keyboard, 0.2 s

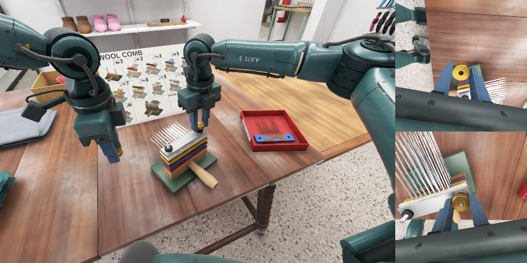R 6 331 415, 0 100 0, 80 0 60, 29. L -185 292 271, 0 100 0, -23 0 97, 29. Base. Camera 488, 0 65 76, 100 0 0

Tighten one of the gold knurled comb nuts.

R> r1 e26 x29 L> x28
